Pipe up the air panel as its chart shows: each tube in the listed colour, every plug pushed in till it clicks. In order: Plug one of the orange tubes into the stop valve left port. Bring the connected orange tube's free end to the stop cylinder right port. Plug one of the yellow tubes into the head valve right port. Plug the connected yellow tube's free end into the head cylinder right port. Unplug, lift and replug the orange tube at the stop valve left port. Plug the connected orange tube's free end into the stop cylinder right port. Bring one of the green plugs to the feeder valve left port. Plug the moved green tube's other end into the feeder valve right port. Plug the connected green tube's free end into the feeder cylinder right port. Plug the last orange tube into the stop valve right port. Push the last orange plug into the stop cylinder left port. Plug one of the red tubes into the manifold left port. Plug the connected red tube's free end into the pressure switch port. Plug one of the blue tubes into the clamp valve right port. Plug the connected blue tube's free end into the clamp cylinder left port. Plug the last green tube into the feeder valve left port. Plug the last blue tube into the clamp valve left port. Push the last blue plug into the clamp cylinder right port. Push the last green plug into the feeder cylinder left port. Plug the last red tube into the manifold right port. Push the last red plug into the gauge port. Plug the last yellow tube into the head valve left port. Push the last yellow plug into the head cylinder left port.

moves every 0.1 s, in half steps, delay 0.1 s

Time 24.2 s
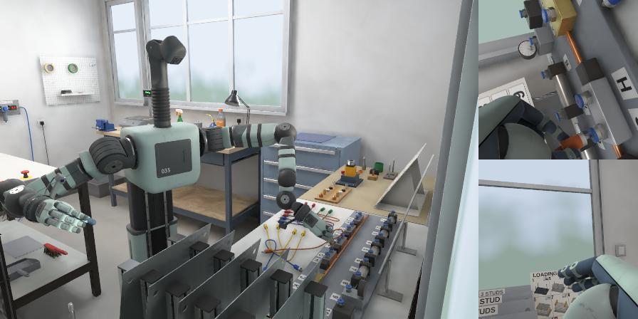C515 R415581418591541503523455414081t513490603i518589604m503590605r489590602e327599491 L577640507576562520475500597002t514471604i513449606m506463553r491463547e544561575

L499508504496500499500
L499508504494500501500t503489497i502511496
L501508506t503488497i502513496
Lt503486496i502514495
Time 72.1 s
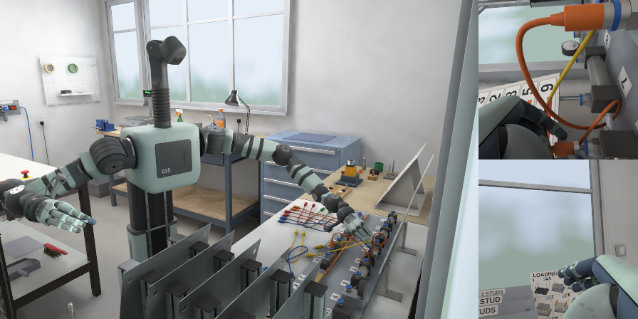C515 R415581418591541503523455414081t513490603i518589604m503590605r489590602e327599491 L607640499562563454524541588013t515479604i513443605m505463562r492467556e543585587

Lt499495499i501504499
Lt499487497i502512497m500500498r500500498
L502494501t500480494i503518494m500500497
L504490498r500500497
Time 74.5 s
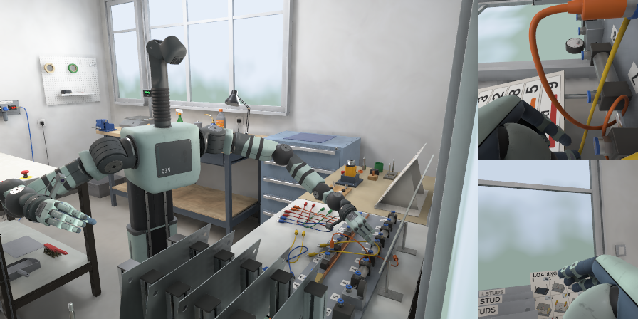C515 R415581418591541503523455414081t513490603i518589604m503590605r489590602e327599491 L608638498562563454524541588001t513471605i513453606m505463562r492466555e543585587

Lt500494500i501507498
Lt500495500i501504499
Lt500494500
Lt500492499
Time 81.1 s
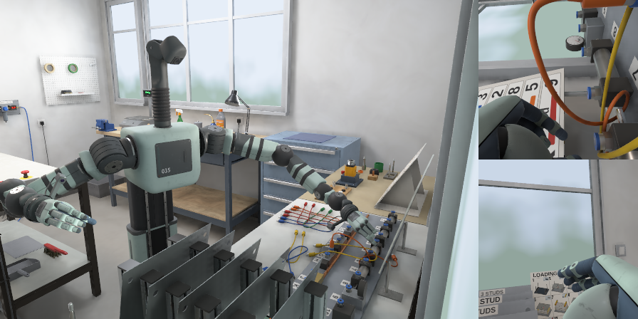C515 R415581419591541503523455414081t513490603i518589604m503590605r489590602e327599491 L609637498562563454524541588008t513476604i513445606m505464562r492466555e543585585

Lt500496500i500505500
Lt500497500i500505500
Lt500496500i501505500
Lt500496500i501505500
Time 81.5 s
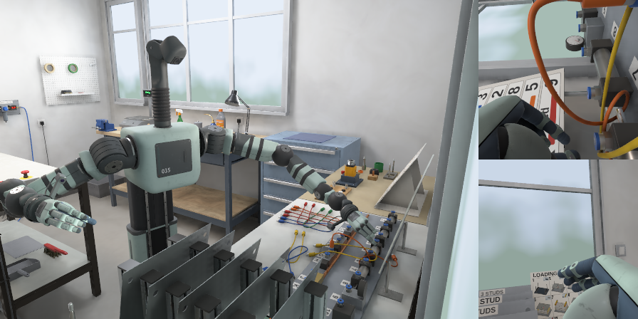C515 R415581418591541503523455414081t513490603i518589604m503590605r489590602e327599491 L609637498562563454524541588002t513471604i513450606m505464562r492466555e543585585

Lt500496500i501506499
Lt500496500
Lt500496500
hold
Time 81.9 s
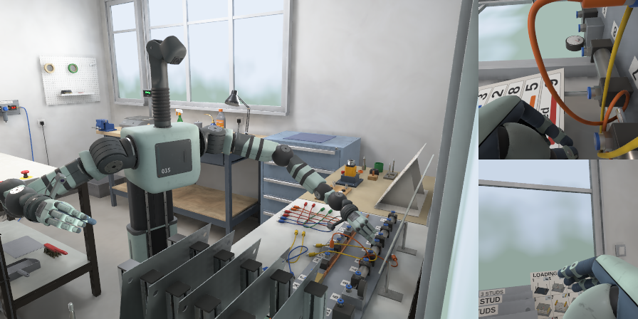C515 R415581418591541503523455414081t513490603i518589604m503590605r489590602e327599491 L609637498562563454524541588000t513467605i514456605m505464562r492466555e543585585

Lt500496499i500505499m500500499
Lt500496498m500500498r500500498
Li501506498m500500497
Lt501495498m500500497r500500497
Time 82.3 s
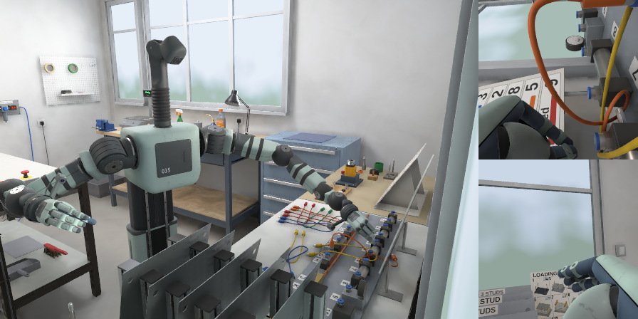C515 R415581418591541503523455414081t513490603i518589604m503590605r489590602e327599491 L609637498562563454524541588000t512466604i514457605m505464561r492466554e543585585

hold
Lm500500498r500499498
hold
Lr500499499
Lt500498499i500502499
Lt500504500i499494501m500500502r500501502
Lt500510500i499488500m500500504r500501504
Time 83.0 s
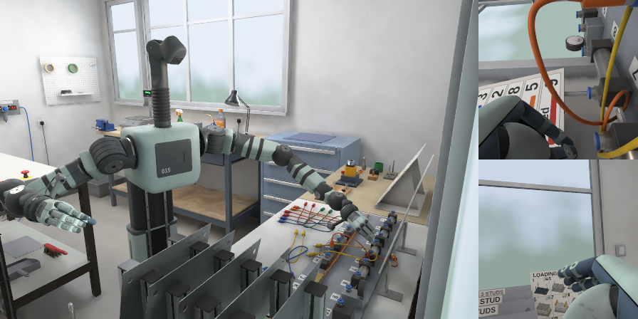C515 R415581418591541503523455414081t513490603i518589604m503590605r489590602e327599491 L609637498562563454524541588000t513467604i514457605m505463558r492465551e543585585

Lt500510500i499488500m500500504
Li499491500m500500502
Lm500500501r500500501
hold
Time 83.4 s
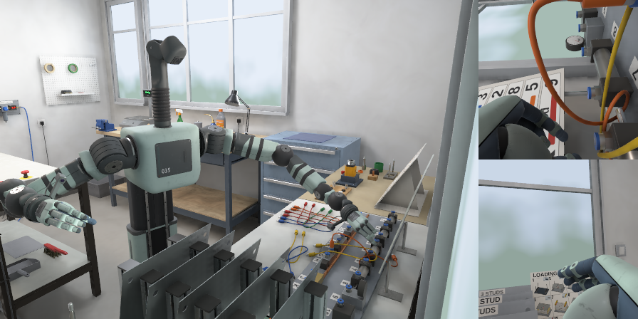C515 R415581418591541503523455414081t513490603i518589604m503590605r489590602e327599491 L609637498562563454524541588009t512476604i513445605m505464562r492466555e543585585

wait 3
L500498500
L503498500
L503500500
L502500501
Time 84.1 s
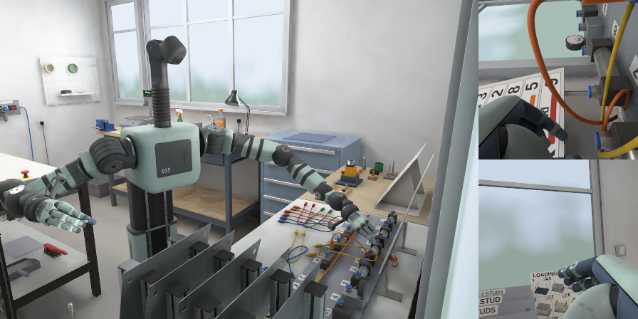C515 R415581418591541503523455414081t513490603i518589604m503590605r489590602e327599491 L610637497562563454524541588010t513477604i513444606m505464562r492466555e543585585

L499498502
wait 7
L499496502
L499490502
L499486502
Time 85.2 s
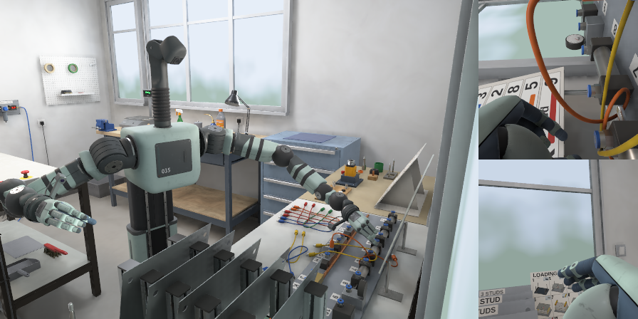C515 R415581418591541503523455414081t513490603i518589604m503590605r489590602e327599491 L610637497562563454524541588010t513477604i513444606m505464562r492466555e543586584

L499488502
hold
hold
Li500499500
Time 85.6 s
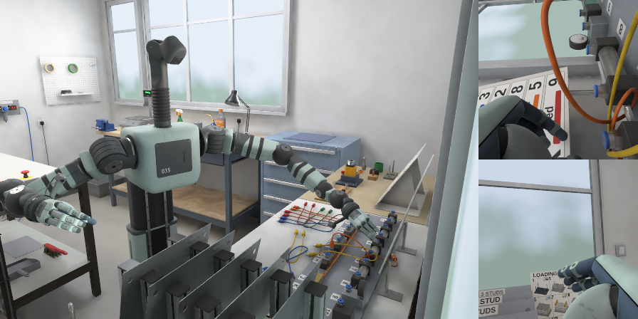C515 R415581418591541503523455414081t513490603i518589604m503590605r489590602e327599491 L610635497562563454524541588010t513477604i513444606m505464562r492466555e543584585

Lt500504501i500496500
hold
Lt500503500
hold
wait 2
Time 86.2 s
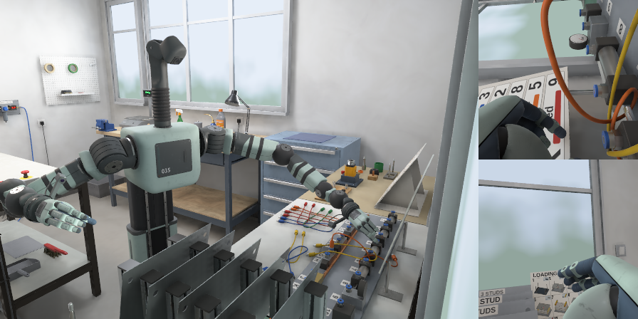C515 R415581418591541503523455414081t513490603i518589604m503590605r489590602e327599491 L610635497562563454524541588016t512480604i513440606m505464562r492466555e543584585

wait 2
L494492505
L487484510
L478472519
L469460524
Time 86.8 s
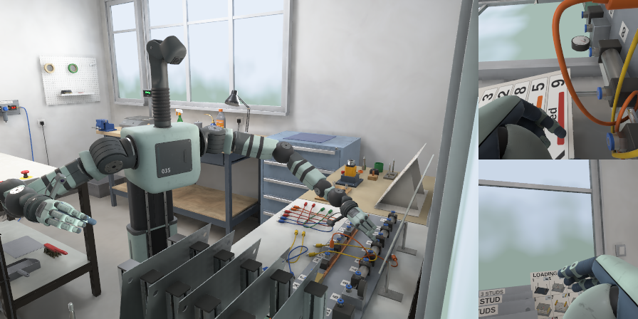C515 R415581418591541503523455414081t513490603i518589604m503590605r489590602e327599491 L608634498562563454524541588016t512481604i513440606m505464562r492466555e544583588

L470452523504506505500
L479450517506514515500
L489452512509520522500
L495454506511522526500
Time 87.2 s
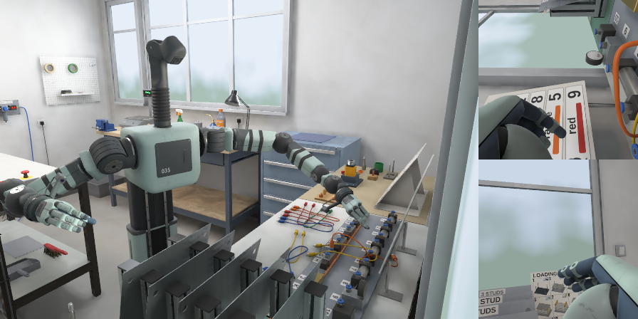C515 R415581419591541503523455414081t513490603i518589604m503590605r489590602e327599491 L603624503554569452526540588016t512481604i513440606m505464562r492466555e544574597

L494454508514520528500
L489454512515520527500
L481460518515518527500
L475470523517516528500
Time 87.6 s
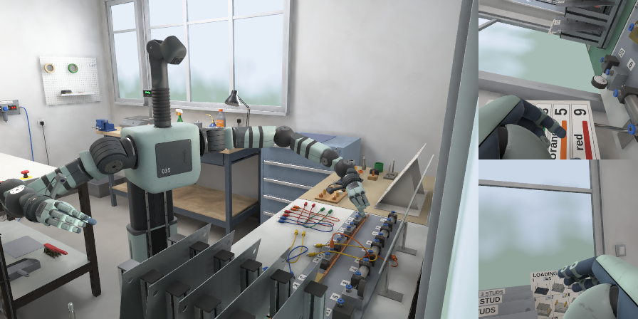C515 R415581418591541503523455414081t513490603i518589604m503590605r489590602e327599491 L601615504532582453532538587016t512481604i513440606m505464562r492466555e545567595

L469480524519516527500
L468488526519516527500
L467494527522514527500
L465498526523512525500
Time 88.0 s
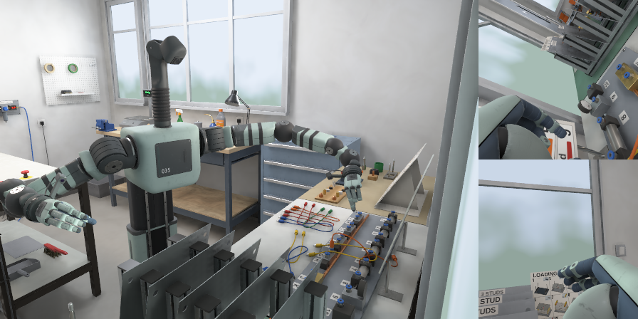C515 R415581419591541503523455414081t513490603i518589604m503590605r489590602e327599491 L593611510508592463535533588016t512481604i513440606m505464562r492466555e545561591

L465498526523510525500
L465500526526508525500
L465502526526508525500
L465502526526508525500e497490455
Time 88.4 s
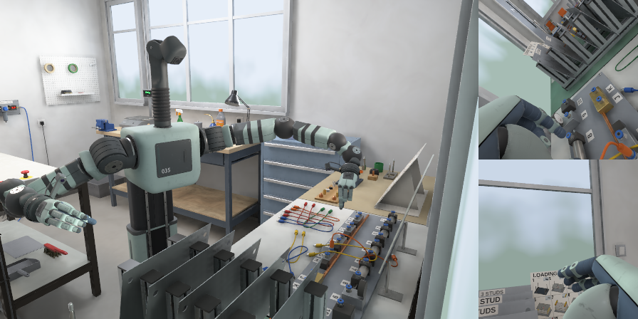C515 R415581419591541503523455414081t513490603i518589604m503590605r489590602e327599491 L585612516488597480536523591016t512481604i513440606m505464562r492466555e544556585

L465502526527506523500e494490455
L463502525529504522500
L465502526529504522500
L465502526529504522500
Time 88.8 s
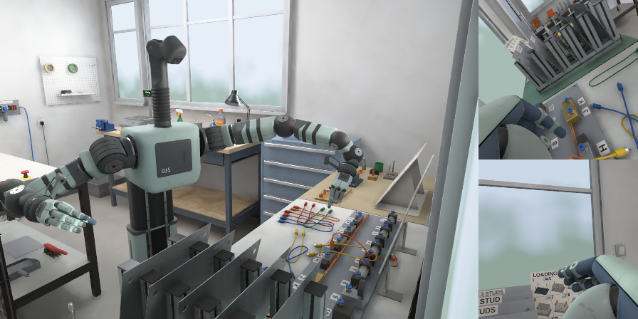C515 R415581418591541503523455414081t513490603i518589604m503590605r489590602e327599491 L576612523468595504536509593016t512481604i513440606m505464562r492466555e543553576

L475502519521502516500
L488500509
hold
hold
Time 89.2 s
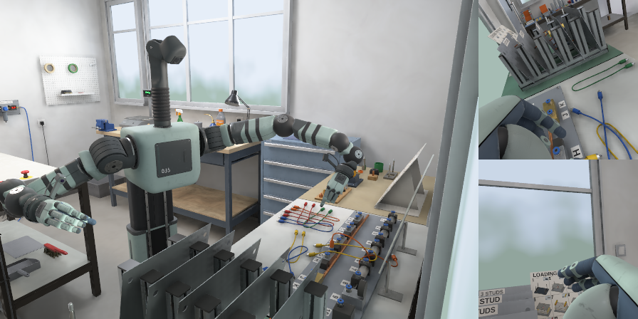C515 R415581418591541503523455414081t513490603i518589604m503590605r489590602e327599491 L573612525462591513537503593016t512481604i513440606m505464562r492466555e542552573

hold
B498505496
B494515486
B488529473
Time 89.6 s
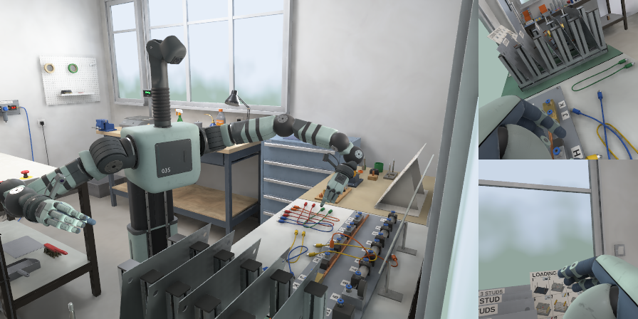C515 R414582419591541503522455413081t513490603i518589604m503590605r489590602e327599492 L573612524462592513538502593016t512481604i513440606m505464562r492466555e543552573

B484541463
B481550456
L504500511500500500500 B479554452
L500502500 B479554451
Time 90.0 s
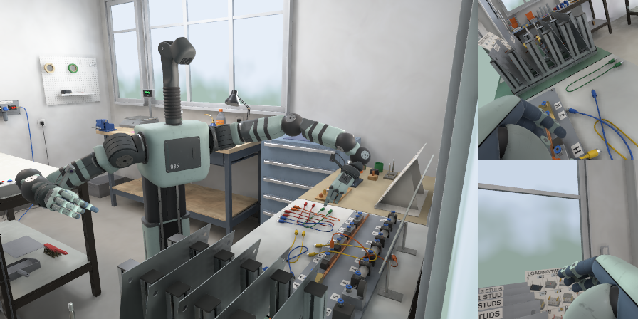C515 R408581439591541492512455412081t513490603i518589604m503590605r489590602e329599517 L578612525464592517548503588016t512481604i513440606m505464562r492466555e552552576

L496500495 B481550455
B485542462
B489530472
B493517484
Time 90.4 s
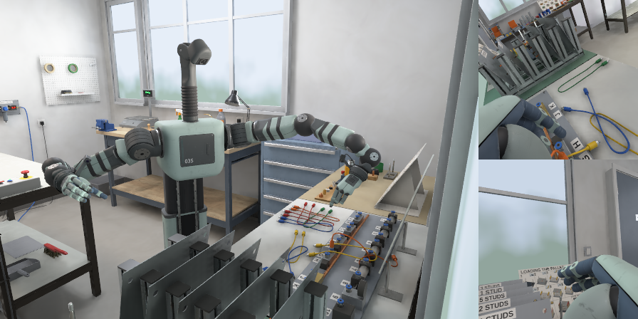C515 R403581460589541480501455411081t513490603i518589604m503590605r489590602e335598549 L583613524466592522559503581016t512481604i513440606m505464562r492466555e563552577

hold
hold
hold
hold
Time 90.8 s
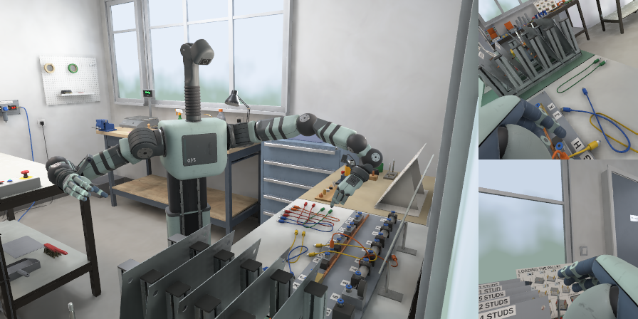C515 R402581462589541479499455411081t513490603i518589604m503590605r489590602e337598556 L582612522467592523561502580016t512481604i513440606m505464562r492466555e566552577

hold
hold
hold
hold
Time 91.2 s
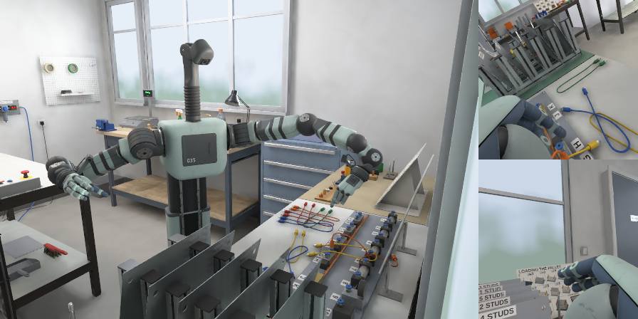C515 R402581463589541479499455411081t513490603i518589604m503590605r489590602e337599556 L583612523467592523560502580016t512481604i513440606m505464562r492466555e566552577

hold
L496520502
L498544503
L500564503
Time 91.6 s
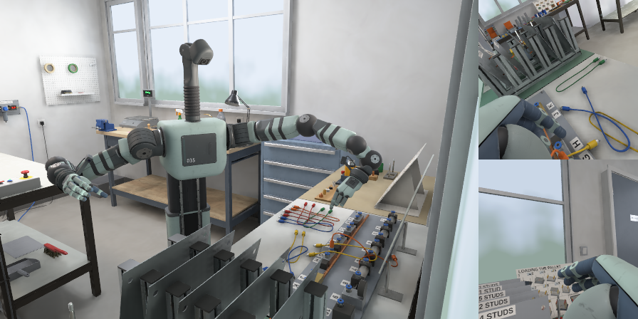C515 R402581462589541479499455411081t513490603i518589604m503590605r489590602e337599556 L582616523467592523561502580016t512481604i513440606m505464562r492466555e566553577

L500572503
L500570503
L498562503
L498550503
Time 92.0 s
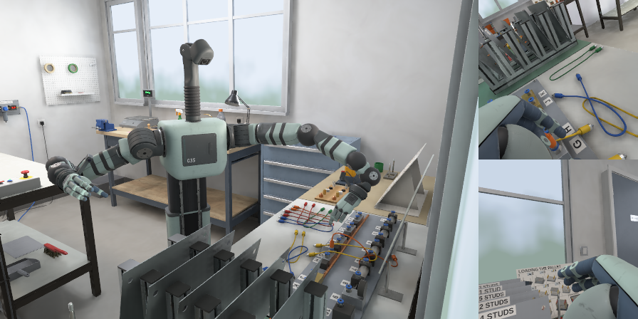C515 R402581462589541479499455411081t513490603i518589604m503590605r489590602e337599556 L583632523467591523561502580016t512481604i513440606m505464562r492466555e567564576

L498536503
L499518502
L499504502
hold
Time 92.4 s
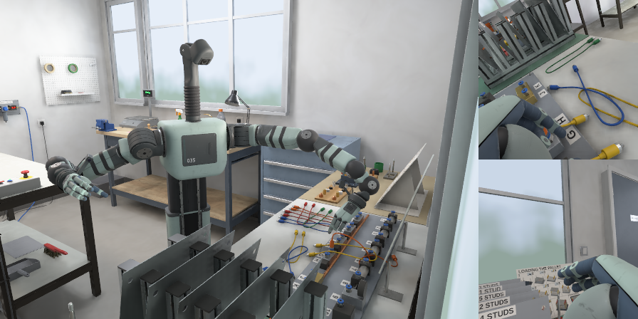C515 R402581463589541479499455411081t513490603i518589604m503590605r489590602e337599556 L583637523467592523561502580016t512481604i513440606m505464562r492466555e567568575

hold
hold
L479512514498498499500
L459526524498494499500
L461538525498494499500
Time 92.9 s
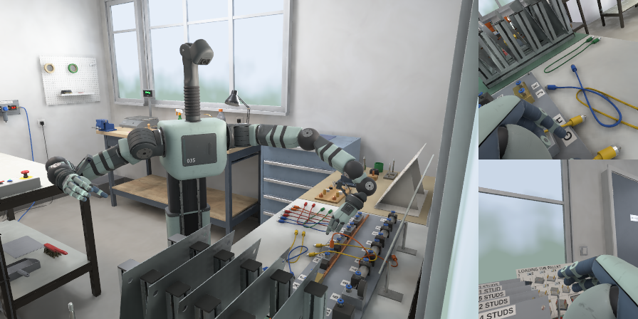C515 R402581462589541479499455411081t513490603i518589604m503590605r489590602e337599556 L580640524467592522560502580016t512481604i513440606m505464562r492466555e568567577

L471548518498494499500
L482556511498494499500
L491554506498494499500
L495540504
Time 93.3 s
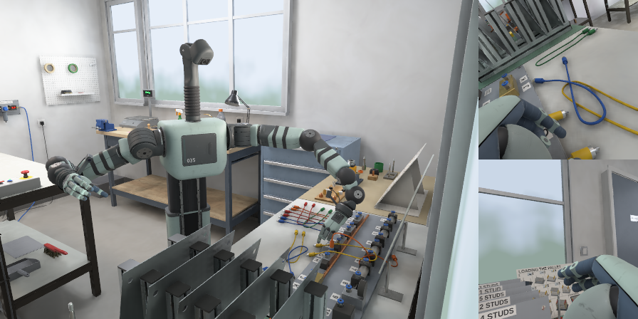C515 R402581463589541479499455411081t513490603i518589604m503590605r489590602e337599556 L574651527467592520556502583016t512481604i513440606m505464562r492466555e571570585

L498524503
L498510503
hold
hold
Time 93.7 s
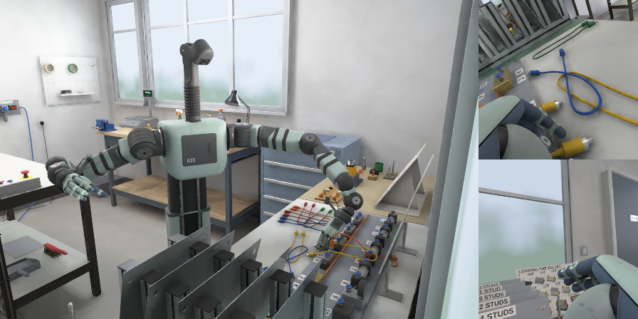C515 R402581463589541479499455411081t513490603i518589604m503590605r489590602e337599556 L574655528467592519555502583016t512481604i513440606m505464562r492466555e571573585

hold
L500500503t500496500i500504500
L502502501t500495500i500506500
Lt500495500i500506500
Lt500496500i500506500
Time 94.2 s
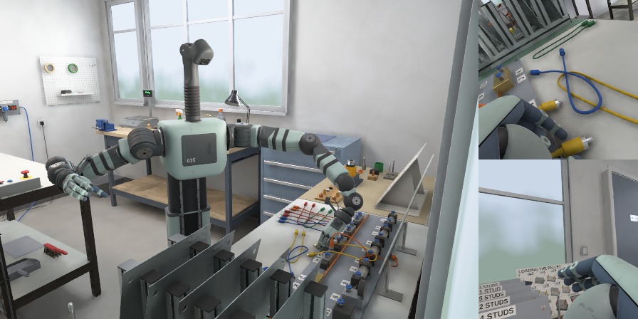C515 R402581463589541479499455411081t513490603i518589604m503590605r489590602e337599556 L574656527467592519555502583011t512477604i513444606m505464562r492466555e571574585

Lt500496500i500506500
Lt500496500i501506500
Lt500496500i501507500
Lt500497499i501506498
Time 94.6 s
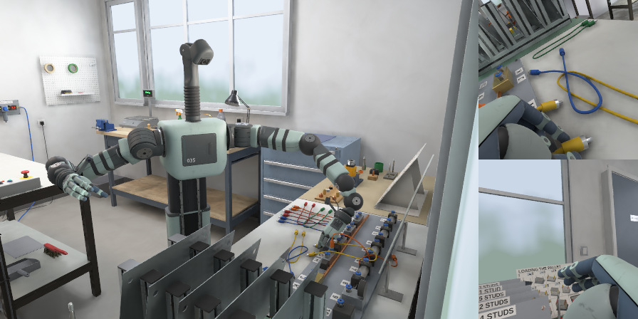C515 R402581463589541479499455411081t513490603i518589604m503590605r489590602e337599556 L574656527467592519555502583004t513474605i513450606m505464562r492466555e571574585

Lt501489497i502513495m500500498r500500498
Lt501482494i503519492m500500497
Lt502480493i504519492r500500497
Li502519492m500500497
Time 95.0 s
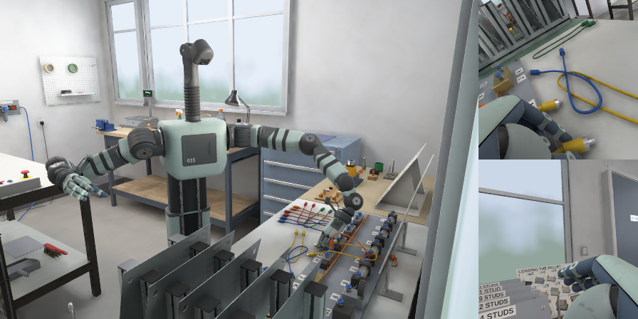C515 R402581463589541479499455411081t513490603i518589604m503590605r489590602e337599556 L574656527467592519555502583002t512473605i517453606m505463560r492466554e571574585

Lm500500497r500500498
Lr500500498
Lm500500497r500500498
hold
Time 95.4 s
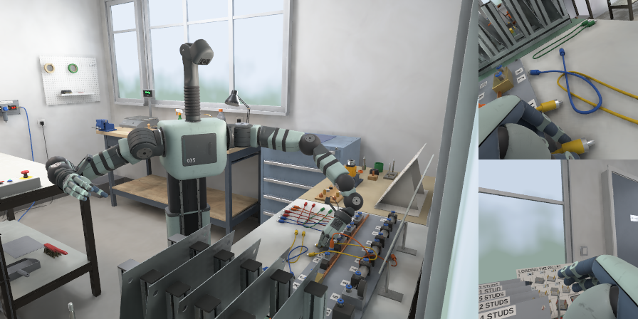C515 R402581463589541479499455411081t513490603i518589604m503590605r489590602e337599556 L574656527467592519555502583002t511473605i513453606m506463556r492466551e571574585

Lm500500498r500500498
hold
Lm500499498r500499498
Le501490498
hold
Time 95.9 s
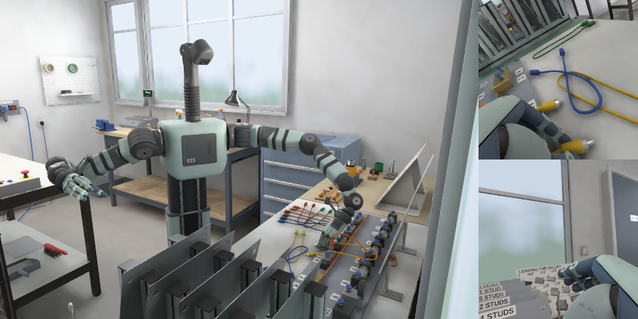C515 R402581463589541479499455411081t513490603i518589604m503590605r489590602e337599556 L574656527467592519555502583003t511473605i513453606m506463554r492466548e571574585

L499498502500498500500e500490497
Lr500499499e498490496
L498488503
L495470506
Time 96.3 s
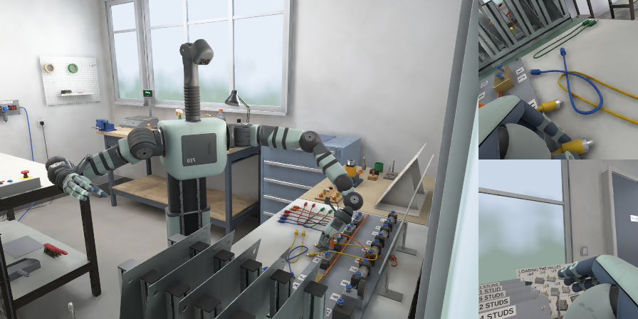C515 R402581463589541479499455411081t513490603i518589604m503590605r489590602e337599556 L574655527467592519555502584003t511473605i513453606m506462553r492465547e571570585

L492444507
L488422509
L486406512499500504500e501430531
L482396514498500509500e499434537
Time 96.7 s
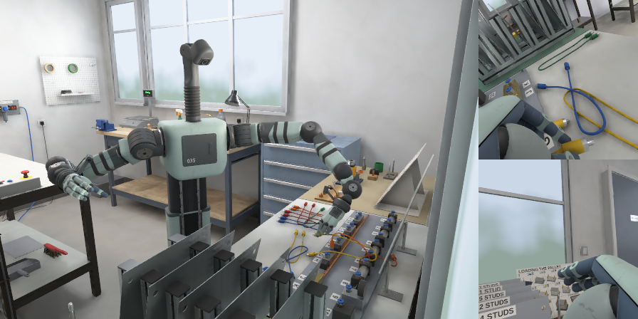C515 R402581463589541479499455411081t513490603i518589604m503590605r489590602e337599556 L572642529467592519554503584003t511473605i513453606m506462553r492464547e572562589

L479392517499498512500
L478392519497498513500
L478392519498498516500
L477392517498498516500
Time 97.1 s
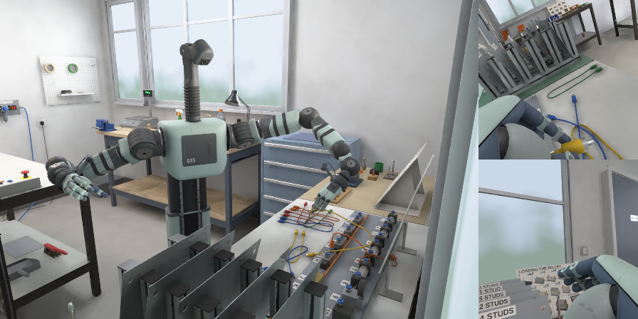C515 R402581463589541479499455411081t513490603i518589604m503590605r489590602e337599556 L567619532458589516553509585003t511473605i513453606m506462553r492464547e572548599

L478392516498496516500
L481392515498496516500
L483392515498498516500
L486392512498498516500
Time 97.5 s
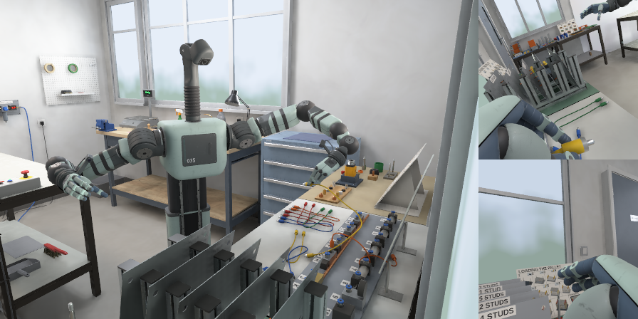C515 R402581463589541479499455411081t513490603i518589604m503590605r489590602e337599556 L562595535447584513549517586003t511473605i513453606m506462553r492464547e570542610

L487390510498498516500
L491390508498498516500
L494390508498498516500
L495390506496498515500
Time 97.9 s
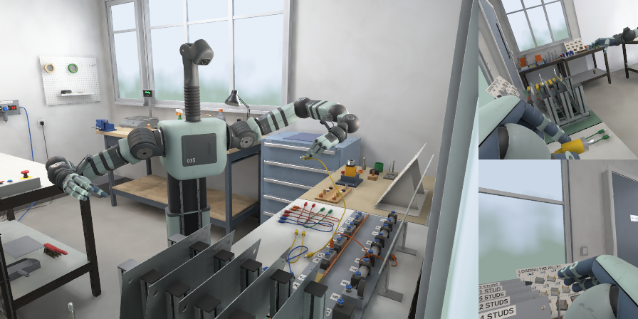C515 R402581463589541479499455411081t513490603i518589604m503590605r489590602e337599556 L560571537438577511545524586003t511473605i513453606m506462553r492464547e569539616

L498390503496496515500
L499390502498496516500
L500390503498498516500e495484476
L500392503498498516500
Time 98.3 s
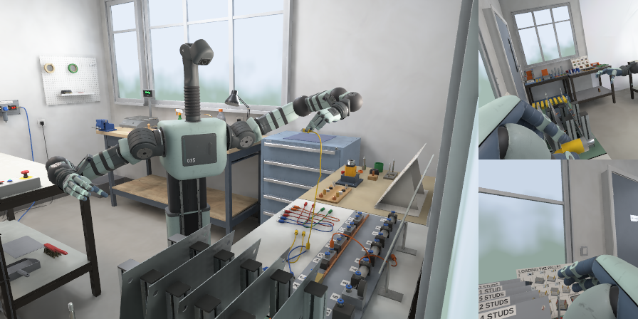C515 R402581463589541479499455411081t513490603i518589604m503590605r489590602e337599556 L559547537429570508539531587003t511473605i513453606m506462553r492464547e568537617

L494398498496498515500
L487408497497496513500
L469436494502492504500
L449470488506488492500
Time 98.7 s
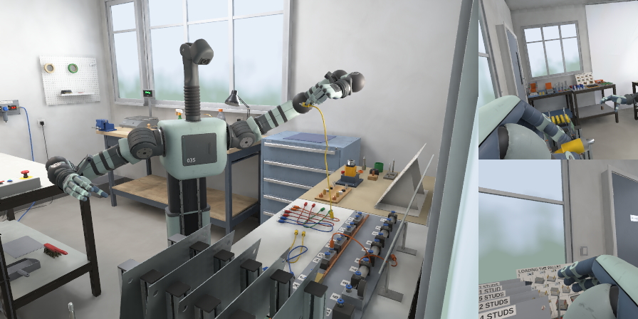C515 R402581462589541479499455411081t513490603i518589604m503590605r489590602e337598556 L557526536422563505534536587003t511473605i513453606m506462553r492464547e567533611

L432502483509484482500
L425524480513478477500
L423534479514476475500
L423538479515476474500
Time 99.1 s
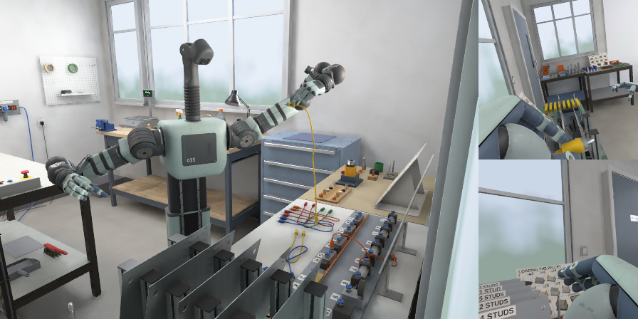C515 R402581463589541479499455411081t513490603i518589604m503590605r489590602e337598556 L543528532431573500526524594003t511473605i513453606m506462553r492464547e565530615

L421540478513476473500e490486493
L421540478513476473500e489482482
L433546482514476475500e489480479
L450552487514478475500e490482477
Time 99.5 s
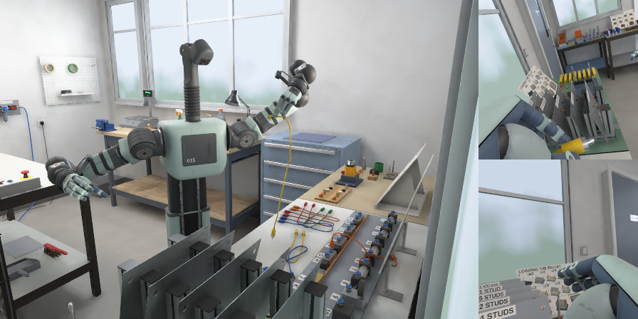C515 R402581463589541479499455411081t513490603i518589604m503590605r489590602e337599556 L527537526447585498511509599003t511473605i513453606m506462553r492464547e563527615

L482558497513480477500
L518560506513480477500
L546558515514478475500e501500496
L560556521515476474500e502502494
